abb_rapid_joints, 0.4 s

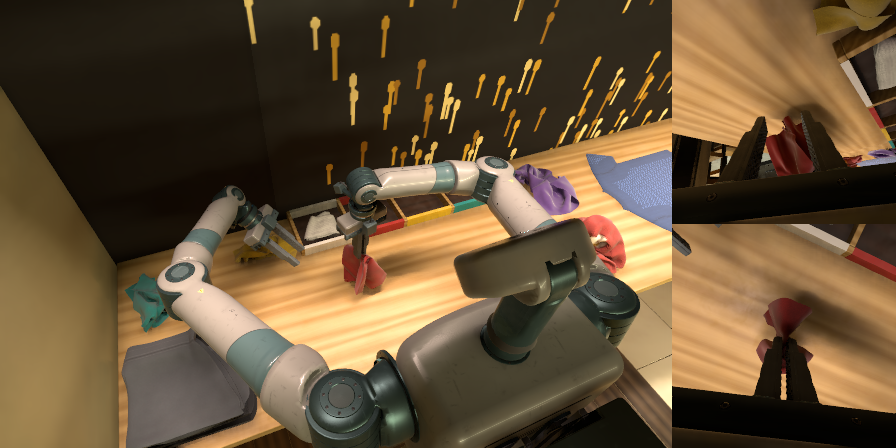R joints 81 17 -81 104 81 -99 73, 556 -9 172, 3 -1 -100, 21 -98 2, 6. L joints 79 31 -91 61 128 -84 81, 656 150 119, -38 -57 -73, 84 -55 -1, 47. Torso joints 734. Base. Camera -118 326 1097, 63 -25 -73, -37 -93 -1
T_ROB_R: MoveAbsJ [81.0,17.5,-80.9,104.3,81.1,-98.7,73.4], vmax, fine, tool0;
T_ROB_R: g_MoveTo 6.3;
T_ROB_L: MoveAbsJ [79.1,31.3,-91.3,61.1,128.0,-84.4,80.8], vmax, fine, tool0;
T_ROB_L: g_MoveTo 46.6;
Set_torso [734.4];
Set_base [0.0,0.0,0.0];

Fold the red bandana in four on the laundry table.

T_ROB_R: MoveAbsJ [83.5,21.3,-81.4,101.4,79.7,-97.6,49.8], vmax, fine, tool0;
T_ROB_R: g_MoveTo 5.0;
T_ROB_L: MoveAbsJ [81.6,34.2,-92.0,67.1,125.6,-80.7,87.3], vmax, fine, tool0;
T_ROB_L: g_MoveTo 45.8;
Set_base [0.0,-0.1,0.0];
